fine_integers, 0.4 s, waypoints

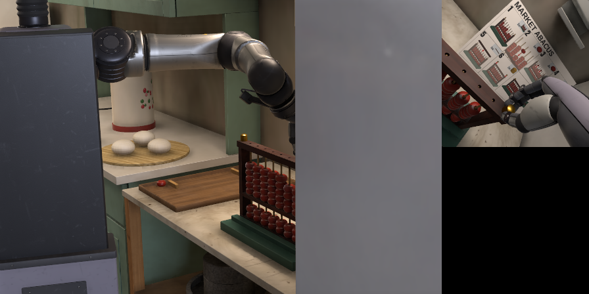R -217 -519 228, -1 0 -100, 27 -96 0, 7, tips 13 29 104, 19 48 105, 6 50 105, -8 36 47. Base. Camera -1583 -54 628, 95 -20 -25, -21 -98 -3
-21724,-51852,22807,31122,4218,-101,723,1260,2914,10421,1940,4825,10523,578,4969,10476,-827,3580,4712,0,0,0

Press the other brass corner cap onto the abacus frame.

-21723,-51885,21959,31154,4210,-62,0,1559,4865,9671,1739,3775,10123,474,4016,10074,-823,3490,4792,-37,-65,3
